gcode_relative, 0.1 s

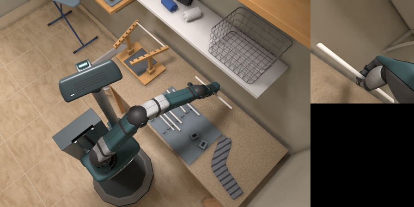R 189 730 280, 6 18 -98, 15 97 19, 0, tips 15 42 123, 21 51 125, 4 50 124. Base. Camera 454 75 1531, -32 26 -91, 66 75 -3

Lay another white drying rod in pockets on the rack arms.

M100 (base) -12.9 0.0 0.0
